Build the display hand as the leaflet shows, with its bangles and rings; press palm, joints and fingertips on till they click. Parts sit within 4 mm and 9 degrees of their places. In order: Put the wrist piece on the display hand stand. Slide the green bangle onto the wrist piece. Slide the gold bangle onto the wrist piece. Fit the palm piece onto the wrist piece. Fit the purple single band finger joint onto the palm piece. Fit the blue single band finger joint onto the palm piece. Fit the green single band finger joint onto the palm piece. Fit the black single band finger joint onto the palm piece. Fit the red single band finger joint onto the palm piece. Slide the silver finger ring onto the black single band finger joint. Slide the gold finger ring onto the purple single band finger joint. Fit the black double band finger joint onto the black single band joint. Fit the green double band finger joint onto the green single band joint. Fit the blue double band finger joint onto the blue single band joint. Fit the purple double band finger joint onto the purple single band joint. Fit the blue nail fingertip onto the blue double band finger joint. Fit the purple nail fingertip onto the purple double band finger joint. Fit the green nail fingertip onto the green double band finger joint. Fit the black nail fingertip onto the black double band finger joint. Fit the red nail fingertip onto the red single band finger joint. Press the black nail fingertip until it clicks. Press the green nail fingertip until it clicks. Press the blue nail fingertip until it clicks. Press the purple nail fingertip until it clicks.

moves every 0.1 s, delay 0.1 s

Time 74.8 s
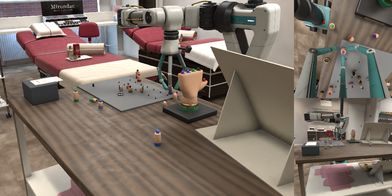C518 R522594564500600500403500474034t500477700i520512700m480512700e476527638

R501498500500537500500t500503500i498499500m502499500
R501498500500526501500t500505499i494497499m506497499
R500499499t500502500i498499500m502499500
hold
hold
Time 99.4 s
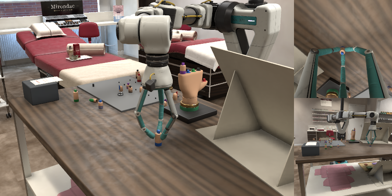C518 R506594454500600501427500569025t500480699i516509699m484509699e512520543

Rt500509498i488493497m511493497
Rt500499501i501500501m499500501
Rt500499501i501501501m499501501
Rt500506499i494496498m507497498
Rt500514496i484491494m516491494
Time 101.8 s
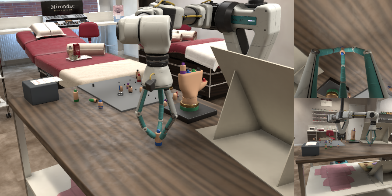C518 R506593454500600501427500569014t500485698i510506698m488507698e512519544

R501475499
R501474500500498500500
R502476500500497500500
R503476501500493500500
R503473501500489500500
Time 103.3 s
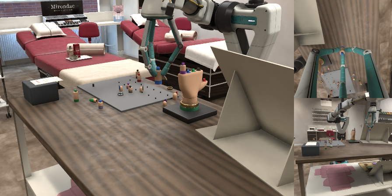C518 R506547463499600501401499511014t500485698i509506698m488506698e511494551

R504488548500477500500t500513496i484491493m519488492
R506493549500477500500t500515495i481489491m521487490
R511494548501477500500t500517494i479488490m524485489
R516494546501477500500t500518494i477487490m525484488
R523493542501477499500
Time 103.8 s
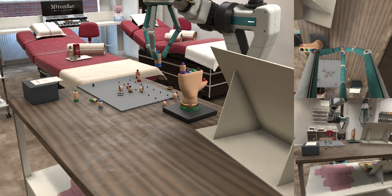C518 R507542484498600500403498475013t500485698i509506698m488507698e496490572

R528494539501477499500
R531494534501478500500
R531494530501480500500
R527494522501484500500t500512497i486492494m517489493
R523495517501488500500
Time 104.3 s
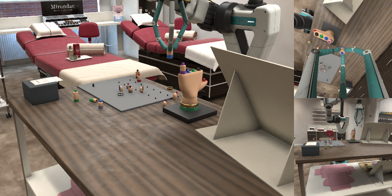C518 R519540500497600499417497444013t500485698i509506698m488506698e490489582

R521495514501492500500m517489492e500492508
R523496516e502485512
R527499519
R528506520
R521514515501500499500
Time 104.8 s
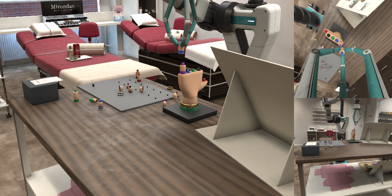C518 R529539508497600499423497436014t500485699i509505698m488506698e491484586

R513521510
R507524504
R504522501e494510503
R502519500
R502515500
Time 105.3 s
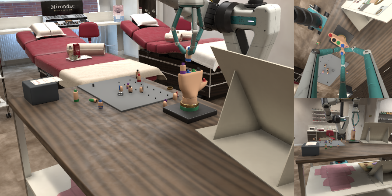C518 R533548512498600500423498436014t500485699i509505698m488506698e489488586

R502510500
R502506500499500500500
hold
R501501500
hold
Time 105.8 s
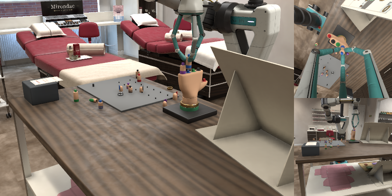C518 R533552512498600499423498436014t500485699i509505698m488506698e488490587

Rt499513496i487491494
R502499500
hold
hold
hold
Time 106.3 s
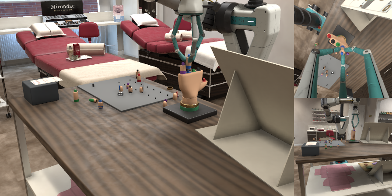C518 R533552512498600499423498436014t500485699i509505698m488506698e488490587

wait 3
R501500500501500499500
R500501500501501498500
R499502499501501497500
Rt499513495i487492494m516488493
R500501499501501498500
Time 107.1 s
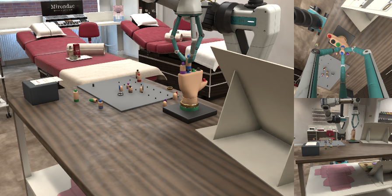C518 R533553512501600501422501437014t500485699i509505698m488506698e487492587

hold
R502500500
R502500500
R503501500
hold
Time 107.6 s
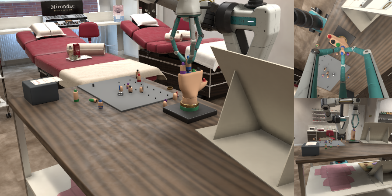C518 R533554512502600501422502438014t500485698i510505698m488506698e487492587

R502502499
R502502499
R502503500
R502503500
R502503500t499515495i484491493m519486491
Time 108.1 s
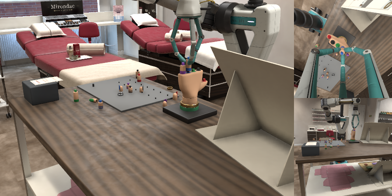C518 R533555512502600501422502438014t500485698i509505698m488506698e487493586

R501504500t499518494i481489492m521484490
R501505500t499520493i478488490m524483488
R501505500t499520493
R502505500t499520493i479488490
Rt499520493
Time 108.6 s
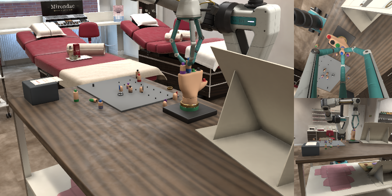C518 R533556512502600501422502438013t500485698i509505698m489506698e487493586

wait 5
Rt499520493i480487491
hold
hold
R502502499500500499500
R501503499501501498500
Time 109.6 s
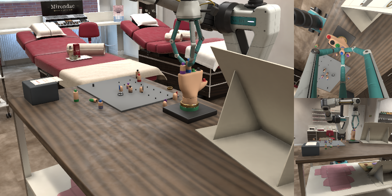C518 R533556512502600501422502438013t500485698i509505698m489506698e486493586

hold
R501503500501501498500
R501503500
hold
hold
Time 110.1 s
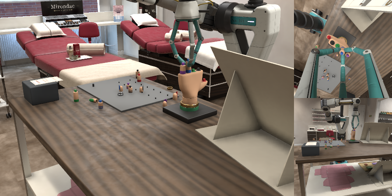C518 R533556511504600502421505439013t500485698i509505698m489506697e486494586

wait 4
Rt499520492i481487491
hold
R501501500t499520493m523483489
R501499500t499519493i481488491
R501498500
R502497500
R502496500t499520493m523482488
hold
hold
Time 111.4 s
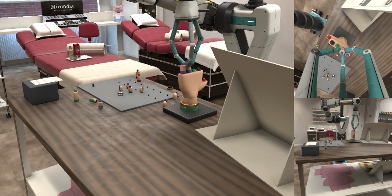C518 R533556511504600502421505439013t500485698i509505698m489506698e486494586

Rt499520493
Rt499520493
Rt499521493m524482488
Rt499521493
Rt499521493
Rt499521492
R501498500
Rt499513496i489493496m515489494
R502499500t500502499i498499499m503498499
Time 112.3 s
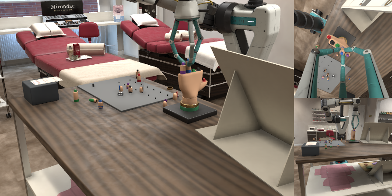C518 R533556511504600502421505438013t500485698i509505698m488506698e486494586

Rt500499500i501500500m499500500
Rt500498500i501500500m499500500
Rt500498500i501501500m499500500
Rt500498500i502501500m498501500
Rt500494500i508505500m494503500
R501499500t500495501i508505501m493504501
Ri507504501
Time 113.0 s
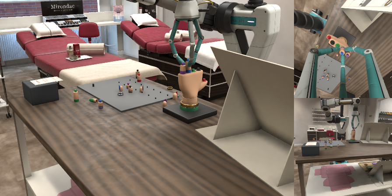C518 R533556511505600502421505438027t500478699i516509698m483509699e486494586

hold
hold
Rt500499500i501501500
Rm500501500
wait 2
R502496500
R502491500
R501482500
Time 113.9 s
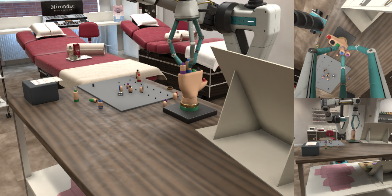C518 R533555512505600502421505439036t500475700i521512699m479512699e486494586

R501475500
R501470500e505485503
R499469501500501500500
R494471503500504500500
R487477506500506500500
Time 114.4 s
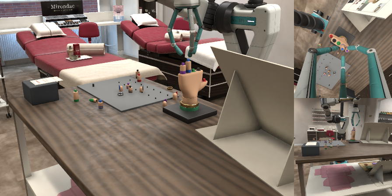C518 R532544512505600502421505439036t500475700i521512699m479512699e488488588

R472487511500510501500
R460497516500513501500
R450505520500515501500
R446510521500516501500e486512536
R446512521500516501500
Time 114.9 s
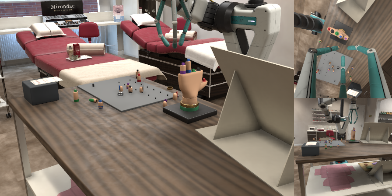C518 R516541518504600501411504454036t500475700i521512699m479512699e483490600

R446512520500516501500t500501500i499500500m501499500
R447512520501516501500m500499500
R447512519501516501500e494510528
R447512520500516502500
R446512521500517502500m500501500
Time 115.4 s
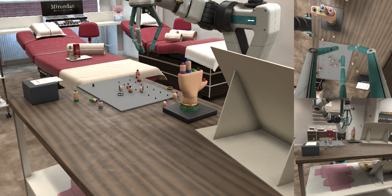C518 R491547526504600501403504478035t500476700i520512699m479511699e480495613

R446512522500517502500
R447513522500516501500
R447514521501516501500
R447513521501516501500e498508515
R446513521501516502500
